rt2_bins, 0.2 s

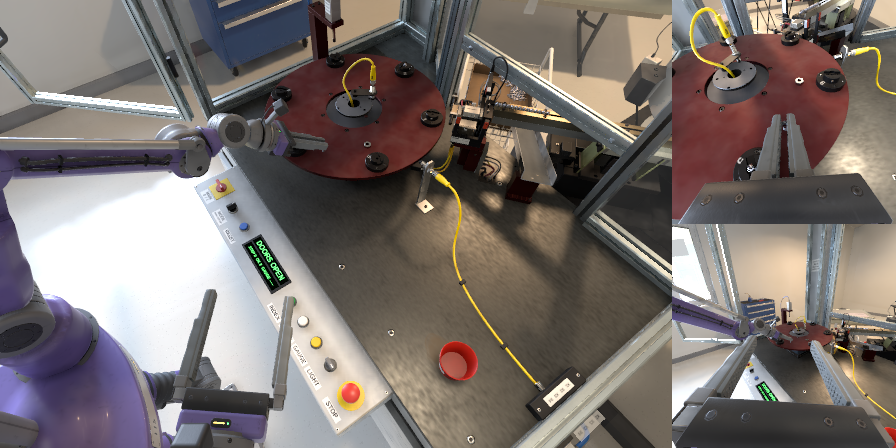R 337 -159 430, 59 80 -7, 79 -59 -14, 80. L 659 231 180, 82 -11 -56, -13 -99 0, 8. Camera 353 -355 849, 26 47 -84, 83 -55 -4

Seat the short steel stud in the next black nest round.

0 128 128 128 128 128 128 0 129 127 132 128 128 127 255
